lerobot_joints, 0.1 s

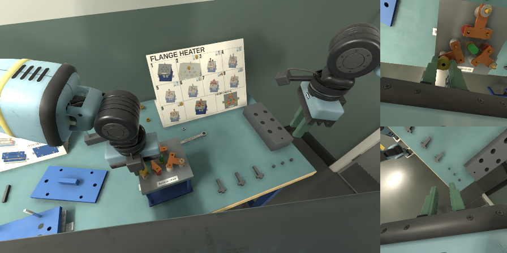R joints 118 68 -103 123 95 -88 -19, 379 -321 253, 0 -1 -100, 96 -29 1, 23. L joints 116 26 -114 121 91 -69 100, 351 89 174, 0 0 -100, 13 -99 0, 23. Torso joints 493. Base. Head -7 50. Camera 121 -9 613, 63 -8 -77, -12 -99 0
{"right_j1.pos": 118.4, "right_j2.pos": 68.0, "right_j3.pos": -102.7, "right_j4.pos": 122.6, "right_j5.pos": 94.9, "right_j6.pos": -88.3, "right_j7.pos": -19.5, "right_grip.pos": 21, "left_j1.pos": 116.5, "left_j2.pos": 26.3, "left_j3.pos": -114.1, "left_j4.pos": 120.9, "left_j5.pos": 90.8, "left_j6.pos": -68.7, "left_j7.pos": 99.5, "left_grip.pos": 21, "t1.pos": 493.5, "forward.pos": 0.0, "left.pos": 0.0, "turn_left.pos": 0.0, "pan.pos": -7.0, "tilt.pos": 50.3}

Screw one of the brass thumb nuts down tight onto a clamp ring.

{"right_j1.pos": 118.2, "right_j2.pos": 68.0, "right_j3.pos": -102.8, "right_j4.pos": 122.5, "right_j5.pos": 94.8, "right_j6.pos": -88.2, "right_j7.pos": -19.5, "right_grip.pos": 21, "left_j1.pos": 115.8, "left_j2.pos": 26.6, "left_j3.pos": -113.7, "left_j4.pos": 120.9, "left_j5.pos": 90.3, "left_j6.pos": -69.1, "left_j7.pos": 71.6, "left_grip.pos": 0, "t1.pos": 493.6, "forward.pos": 0.0, "left.pos": 0.0, "turn_left.pos": 0.0, "pan.pos": -7.0, "tilt.pos": 50.3}
